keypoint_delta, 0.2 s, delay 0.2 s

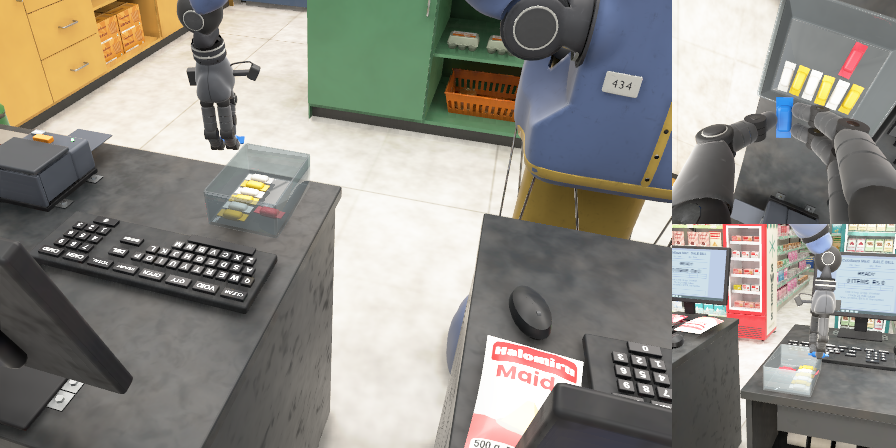R -208 548 1015, 6 98 16, -2 17 -99, 18, tips 0 -20 176, 15 19 178, -15 20 177. Camera 676, 1 60 80, 100 -2 0

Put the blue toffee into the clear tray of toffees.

R574502463516499496508497526t500506498i500496499m500496499
